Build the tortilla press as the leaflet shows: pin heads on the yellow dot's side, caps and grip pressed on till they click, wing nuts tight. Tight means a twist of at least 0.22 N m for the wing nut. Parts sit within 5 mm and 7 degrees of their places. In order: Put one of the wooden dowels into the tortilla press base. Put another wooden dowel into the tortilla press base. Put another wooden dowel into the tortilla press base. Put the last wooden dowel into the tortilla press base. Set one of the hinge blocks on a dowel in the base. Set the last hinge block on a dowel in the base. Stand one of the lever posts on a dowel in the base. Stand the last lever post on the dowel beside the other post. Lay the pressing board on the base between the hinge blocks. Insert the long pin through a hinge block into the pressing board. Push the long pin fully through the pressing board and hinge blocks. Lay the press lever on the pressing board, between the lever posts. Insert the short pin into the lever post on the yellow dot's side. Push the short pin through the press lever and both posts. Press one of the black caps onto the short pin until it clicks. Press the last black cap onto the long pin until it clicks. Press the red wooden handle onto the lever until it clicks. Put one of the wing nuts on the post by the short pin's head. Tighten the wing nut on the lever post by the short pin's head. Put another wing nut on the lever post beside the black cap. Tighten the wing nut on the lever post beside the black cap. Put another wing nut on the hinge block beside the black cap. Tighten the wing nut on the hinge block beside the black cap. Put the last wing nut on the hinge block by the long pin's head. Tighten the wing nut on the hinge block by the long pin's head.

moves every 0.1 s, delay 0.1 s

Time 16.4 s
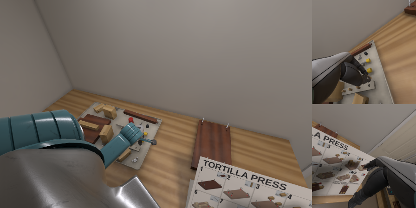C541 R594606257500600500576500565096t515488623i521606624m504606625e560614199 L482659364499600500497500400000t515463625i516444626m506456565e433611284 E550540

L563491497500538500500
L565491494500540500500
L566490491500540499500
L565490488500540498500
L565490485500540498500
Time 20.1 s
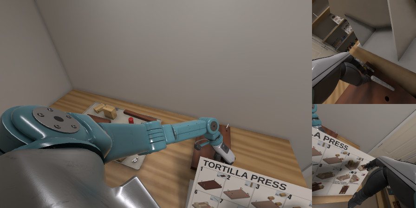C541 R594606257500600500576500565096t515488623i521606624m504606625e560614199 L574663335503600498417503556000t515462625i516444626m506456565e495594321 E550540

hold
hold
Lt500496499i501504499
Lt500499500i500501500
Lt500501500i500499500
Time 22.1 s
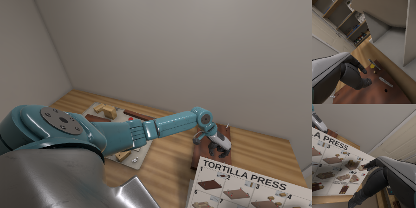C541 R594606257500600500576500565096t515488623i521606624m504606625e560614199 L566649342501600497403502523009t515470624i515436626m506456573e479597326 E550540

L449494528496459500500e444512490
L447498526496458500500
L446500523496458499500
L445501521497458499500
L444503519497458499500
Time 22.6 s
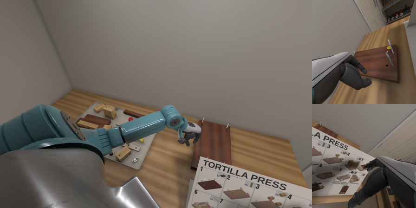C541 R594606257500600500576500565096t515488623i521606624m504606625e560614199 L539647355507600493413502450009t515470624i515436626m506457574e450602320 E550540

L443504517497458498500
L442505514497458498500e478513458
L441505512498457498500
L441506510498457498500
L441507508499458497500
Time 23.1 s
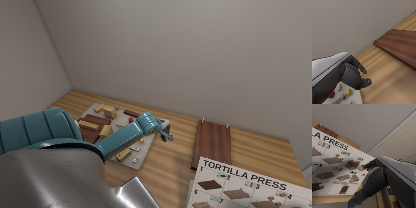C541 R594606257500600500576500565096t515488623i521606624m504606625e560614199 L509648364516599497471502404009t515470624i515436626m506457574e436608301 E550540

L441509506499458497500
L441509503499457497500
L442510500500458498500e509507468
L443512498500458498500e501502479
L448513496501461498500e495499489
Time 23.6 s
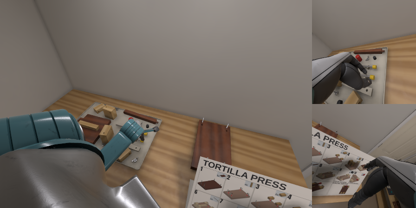C541 R594606257500600500576500565096t515488623i521606624m504606625e560614199 L478651367520597511545501411009t515470624i515436626m506457574e436612281 E550540

L456515495501466498500e497499492
L469518495501474499500e499500497
L484520496500483499500e501500500
L494516498500491500500e503501501
L499509499
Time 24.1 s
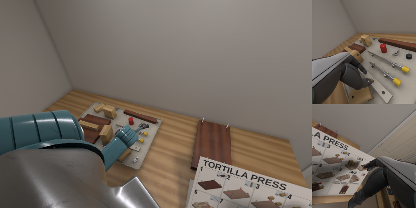C541 R594606257500600500576500565096t515488623i521606624m504606625e560614199 L461659365515597521581500441009t515470624i515436626m506457574e434612278 E550540

hold
hold
hold
L501506501
L502512502
L502514502
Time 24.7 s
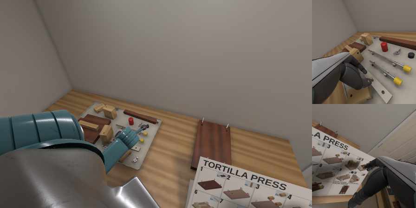C541 R594606257500600500576500565096t515488623i521606624m504606625e560614199 L461661365515597521582500442009t515470624i515436626m506457574e436612278 E550540

L502512502
L501508502
L501505501t500497500i500503500
Lt500495500i500505500
Li500506500
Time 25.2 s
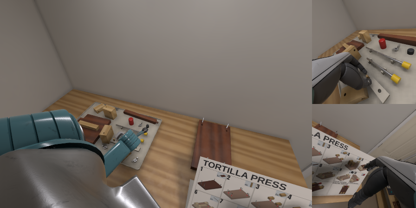C541 R594606257500600500576500565096t515488623i521606624m504606625e560614199 L462667366515597521582500442008t515470624i516437626m506457574e437613279 E550540

Lt500496500i500506500
Lt500496500i501506500
Lt500496500i501506500
Lt500499499i500503499
Lt501495498i501506497m500500499
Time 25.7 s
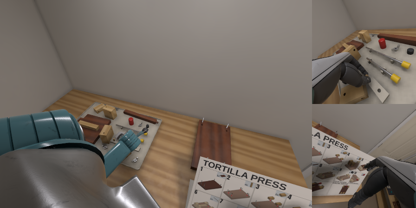C541 R594606257500600500576500565096t515488623i521606624m504606625e560614199 L462667366515597521582500442000t515464625i516444627m506457574e437613278 E550540

Lt501493498i502507497m500500497
Lt501491498i501507497
Lm500500497
Lm500500497
L500499501i501507498m500500497
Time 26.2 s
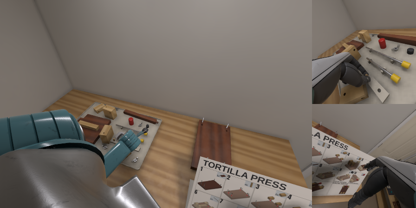C541 R594606257500600500576500565096t515488623i521606624m504606625e560614199 L462667366515597521582500442000t515462624i516446625m506457571e437613278 E550540

L500497501
L500494500m500500497
L499491500
L500489500
L500486500m500499498
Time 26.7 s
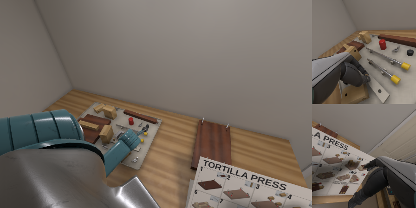C541 R594606257500600500576500565096t515488623i521606624m504606625e560614199 L462665366515597521582500442000t515462624i516447626m506456566e437613278 E550540

L500485500
L500490500
hold
hold
hold
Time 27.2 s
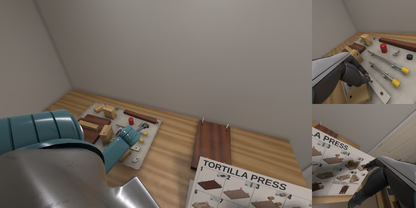C541 R594606257500600500576500565096t515488623i521606624m504606625e560614199 L462659366515597521582500442000t515462624i516447626m506455564e437613278 E550540

L508496506500509500500e491496508
L518492511500520500500e484493515
L528491515499529500500e481491521
L536492517499535500500e482489527
L542492518500539500500e482485534
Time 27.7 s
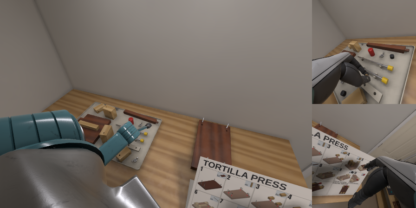C541 R594606257500600500576500565096t515488623i521606624m504606625e560613199 L471656371520597515560500420000t515462624i516447626m506455564e432610284 E550540

L547494516500542500500e484482540
L549495514500543500500e488479545
L550495512499543499500
L551495508499543499500
L552495505500543499500
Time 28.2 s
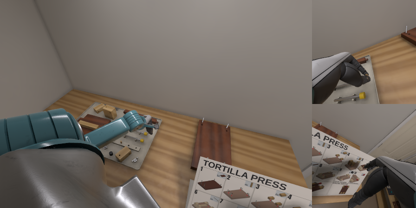C541 R594606257500600500576500565096t515488623i521606624m504606625e560614199 L496654377524597497489499401000t515462624i516447626m506455564e425601305 E550540

L552496502500543500500
L551496499500542500500
L547496496500540499500
L545496493500537499500
L545497488500530499500
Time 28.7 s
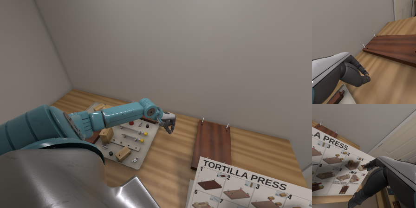C541 R594606257500600500576500565096t515488623i521606624m504606625e560614199 L521652376515597482425499434000t515462624i516447626m506455564e435590328 E550540

L548497482500522499500
L551498473500512500500
L553499464
L548502455
L541504449500500499500
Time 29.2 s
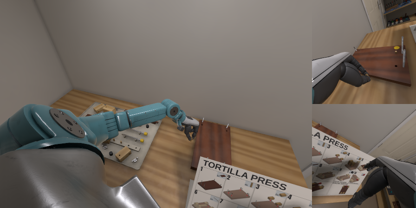C541 R594606257500600500576500565096t515488623i521606624m504606625e560614199 L547651363509597478410499456000t515462624i516447626m506455564e455593332 E550540

L529507449
L518511454
L508516468
L503518483
L500513494
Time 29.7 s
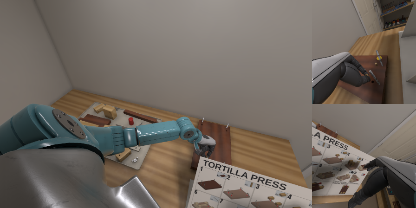C541 R594606257500600500576500565096t515488623i521606624m504606625e560614199 L558657341510597478410500457000t515462624i516447626m506455564e462601324 E550540

hold
L500501500
hold
hold
L500502501
L499503501
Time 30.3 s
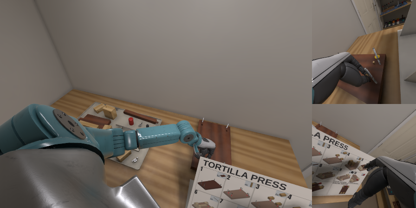C541 R594606257500600500576500565096t515488623i521606624m504606625e560614199 L558659340510597478410500457000t515462624i516447626m506455564e462602322 E550540

L500503500
L500503500
L500503500
L500503500
hold
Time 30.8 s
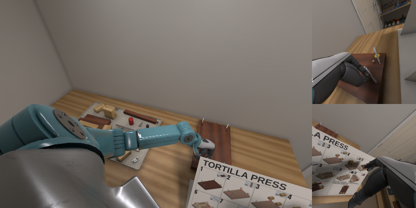C541 R594606257500600500576500565096t515488623i521606624m504606625e560614199 L558661341510597478410500457000t515462624i516447626m506455564e462602322 E550540

Lt502494498
hold
hold
L499503500
L499505500
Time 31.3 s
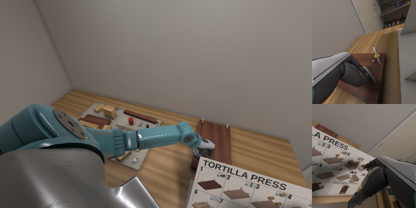C541 R594606257500600500576500565096t515488623i521606624m504606625e560614199 L558661341510597478410500457000t516462624i516447626m506455564e463602322 E550540

L499506500
L500506500
L501503500t499496499i501505498
hold
hold
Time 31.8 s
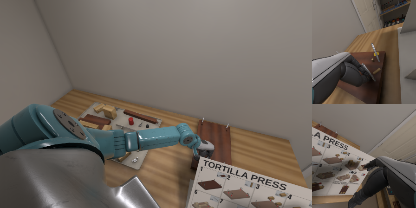C541 R594606257500600500576500565096t515488623i521606624m504606625e560614199 L558663341510597478410500457000t516461624i517449625m506455564e463603321 E550540

hold
R511496504e518495500 L509490504
R524490508e536488500 L518479509
R538482507e551479499 L528469513
R546475503e552474500 L531465513500499501500
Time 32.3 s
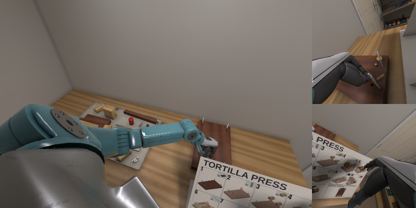C541 R600603259500600500576500565096t515488623i521606624m504606625e568611199 L563658343510597478410500457000t516461624i517449625m506455564e466602323 E550540

R548465493e557466491 L525466508501497505500
R545459482e558460479 L517471502503495510500
R533459470e552458463 L513476499505490518500
R519465464e539462456 L512481499506487524500
R505475467e524471459 L510493499505486524500
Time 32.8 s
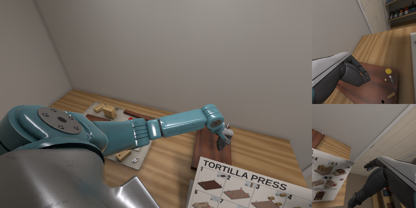C541 R621585251500600500576500565096t515488623i521606624m504606625e596593191 L573643346494598483417485447000t516461624i517449625m506455564e482596326 E550540

R498484474e512481469 L507505500504488521500
R496492486e505490483 L503507500502493513500
hold
hold
hold
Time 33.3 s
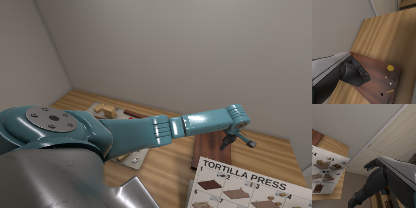C541 R621579242500600500576500565096t515488623i521606624m504606625e603584177 L574643346472595484431469435000t516461624i517449625m506455564e499589323 E550540

R500500500
hold
R500499500
Re504498499 Le500504501
Re507498497 L500499500e500507502
Re508498497 Le500509503
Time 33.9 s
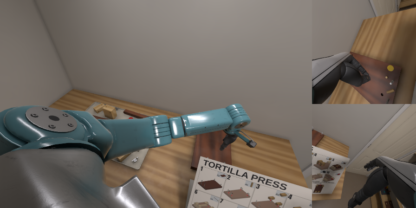C541 R621578242500600500576500565096t515488623i521606624m504606625e604583177 L574642346472595484430469435000t516461624i517449625m506455564e499588323 E550540

Re509497497 Le500509504
Re510497497 Le500511504
R500499500e511497497 Le500513505
Re511497498 Le500514506
Re511496498 Le501514506
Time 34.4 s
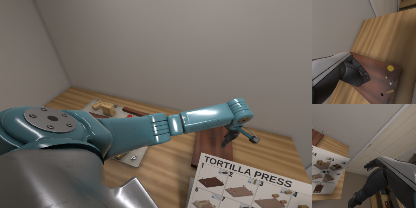C541 R620571242500600500576500565096t515488623i521606624m504606625e608575175 L574635345472595484430469435000t516461624i517449625m506455564e498587325 E550540

Re511496498 Le502515506
Re511496498 Le502516506
Re510497498 L500499500e503517506
Re509496498 Le503516507
Re509496498 Le504516507
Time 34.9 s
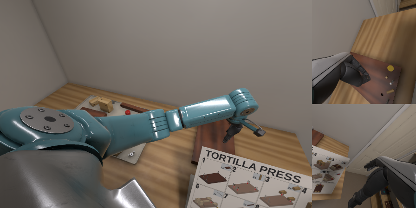C541 R619561240500600500576500565096t515488623i521606624m504606625e612562173 L572625344472595484430469435000t516461624i517449625m506455564e497585326 E550540

Re508497499 Le504517507
Re507498499 Le505517507
Re506498499 Le505516507
Re505498499 Le506516506
Re505499500 Le506515506
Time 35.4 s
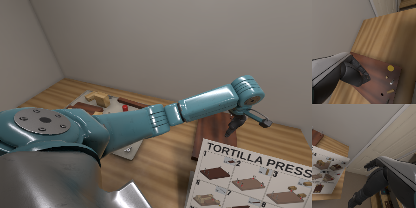C541 R617549238500600500576500565096t515488623i521606624m504606625e614549170 L570613342473595484430469435000t516461624i517449625m506455564e497582328 E550540

Re504500500 Le506515506
Re504500500 Le506514506
Re503501501 L500501500e507514506
Re503502502 Le507514506
Re503503502 Le507514506
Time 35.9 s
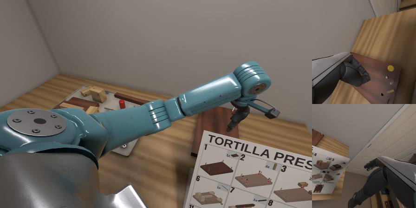C541 R614538236500600500576500565096t515488623i521606624m504606625e613538169 L567602340472595484430469435000t516461624i517449625m506455564e497579329 E550540

R500500500e502502502 Le507512506
R500501500e501502501 Le506510504
Re501501500 Le505507503
Re500501500 L500501500e503506502
Le502504502
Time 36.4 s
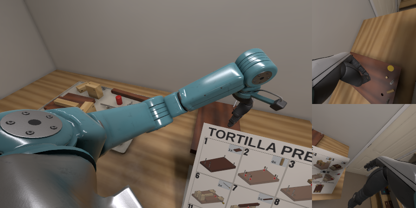C541 R612530234500600500576500565096t515488623i521606624m504606625e612530168 L565594338472595484430469435000t516461624i517449625m506455564e498576330 E550540

hold
hold
hold
Li500502499
Lt499507502i499489503m500500501
Lt499523504i498475504m500501504
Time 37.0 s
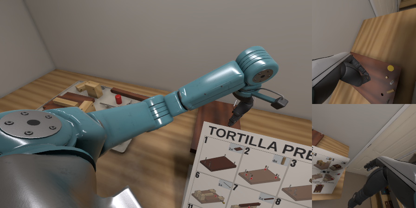C541 R612529234500600500576500565096t515488623i521606624m504606625e612530168 L565593338472595484430469435000t516460624i517449625m506455564e499576330 E550540

Lt499540502i497461502
Lt501539498i499461497m500501508
Lt501529495i501475496m500500506
Lt500516496i501483496m500500505
hold
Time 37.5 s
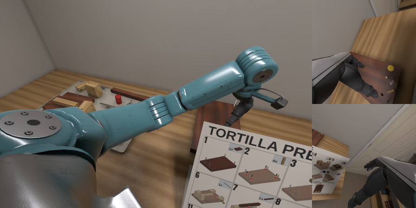C541 R612529234500600500576500565096t515488623i521606624m504606625e612530168 L565593338472595484430469435058t516504625i515405627m506457573e499576330 E550540

hold
hold
hold
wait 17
L503512496t500490501i500504501e496503503
L504523492t500485501i500510501e492503505
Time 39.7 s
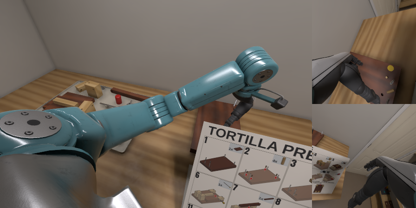C541 R612529234500600500576500565096t515488623i521606624m504606625e612530168 L565593338472595484430469435071t515512623i515395624m506457574e499576330 E550540

L500523492t500485499i500513501e490504505
L495514494t500488492i500510498e489503505
L492511494t501487484i500510490e488502506
L492511494t501490485i501512482e487501507
L491513494t501491490i501510485e487504504
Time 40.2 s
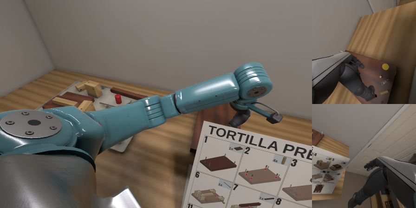C541 R611528234500600500576500565096t515488623i521606624m504606625e612529168 L564602334472595485430469435039t516489616i515414622m506457574e494577333 E550540

L490514493t500489496i501509492
L489515492500501500500t501489499i501510499
L489515492t501490500i501512500
L489515493i501505500
L490513493i501505500
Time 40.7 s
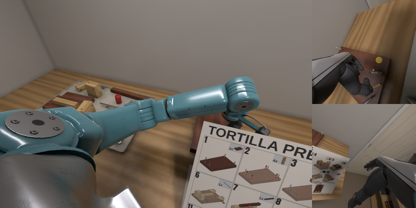C541 R611528234500600500576500565096t515488623i521606624m504606625e612530168 L559609330472595485430469436014t517473607i517432608m506457574e487581333 E550540

L492510494t500500499i500501500
L494508496t499505499i500504499m500500499
L497505498t500502500i500502500m500499500
Li500501500
Lt500497499i500502499m500500499
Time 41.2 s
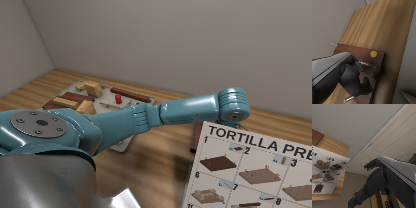C541 R611528234500600500576500565096t515488623i521606624m504606625e612529168 L555614327472595485430469436011t517473606i518437608m506457574e483585333 E550540

Lt500498500i500501500m499500500
Lt500499500i500501500
L504495503t500499500i500499500m500500501
L510486507t500498500
L516477512
L521471515500501500500
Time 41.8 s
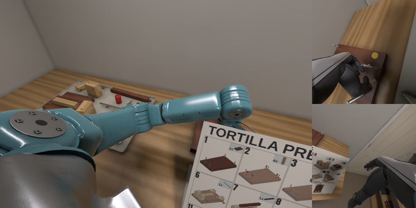C541 R611528234500600500576500565096t515488623i521606624m504606625e612529168 L557612329472595485430469436008t517470606i518437607m506457574e485583333 E550540

L520474514500506499500
L516483509501514498500
L513490506502523497500
L514490506503531495500
L514488505502535495500
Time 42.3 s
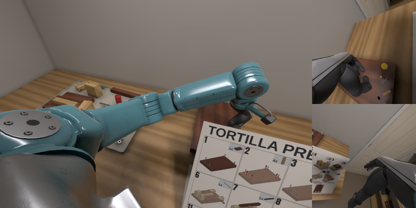C541 R611528234500600500576500565096t515488623i521606624m504606625e612529168 L566601335472596491418471450007t518469606i518437607m506457574e493575335 E550540

L512484502501538494500
L503484496500539494500
L492486490500539493500
R500500500 L483489487499539494500
L479491486498540494500
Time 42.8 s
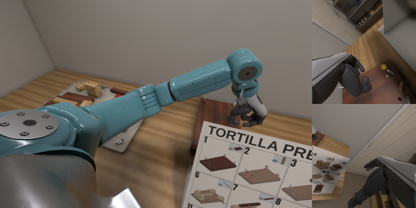C541 R611528234500600500576500565096t515488623i521606624m504606625e612530168 L569594335483598509403482513007t518469606i518437607m506456574e490571338 E550540

L478493486497540495500
L478494487496540496500
L478495488496538497500
L479496489495536497500
L482497490495532498500
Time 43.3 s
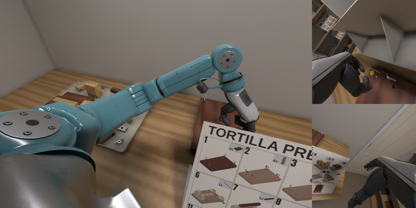C541 R612528234500600500576500565096t515488623i521606624m504606625e612530168 L559590328500599511434492574007t518469606i518437607m506456574e483572341 E550540

L485498493496527499500
L490499495498518500500
L496500498499508500500
L499500499
hold
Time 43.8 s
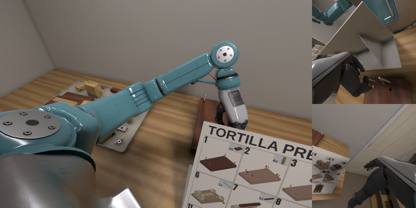C541 R612529234500600500576500565096t515488623i521606624m504606625e612530168 L553589324507600504468498595007t518469606i518437607m506456574e483572340 E550540

hold
Li500500501
Lt501503504i499496506
Lt500513513i497483515
Lt500528518i496468516
Lt497537512i499465508
